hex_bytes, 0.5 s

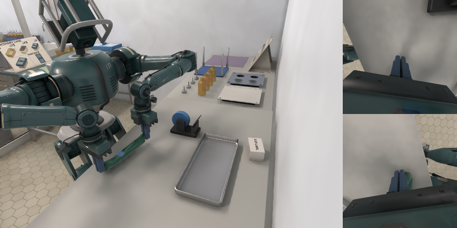R -273 518 584, 0 100 0, -82 0 58, 2. L -132 523 781, 0 100 0, 76 0 -64, 3. Base. Camera 1440, -2 48 88, 100 5 0

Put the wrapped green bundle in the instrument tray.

7FF7FB772800800800F387FE8177B6800800800F28800800800
